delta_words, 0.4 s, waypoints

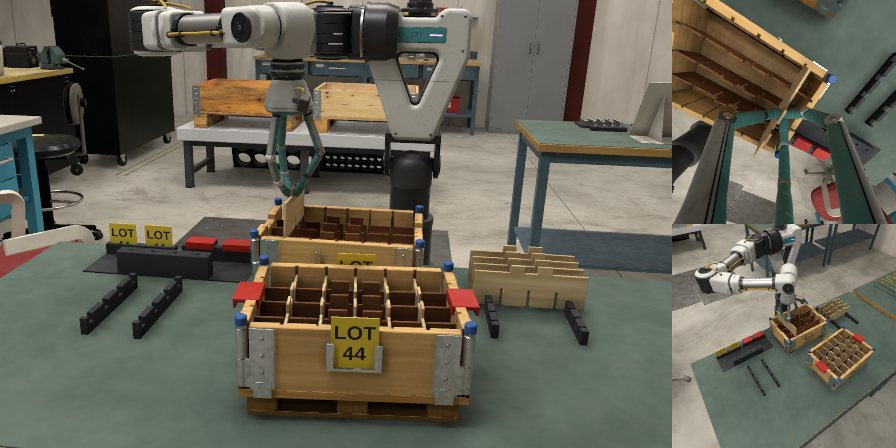R -77 307 1138, 2 100 1, -99 2 13, 1, tips 0 -10 199, 4 3 199, -5 3 199. Base. Camera 507, 1 31 95, 100 -2 0

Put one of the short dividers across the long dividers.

R down 3 near 2 tipaway 1 close 1t500507498i491494496m508495497
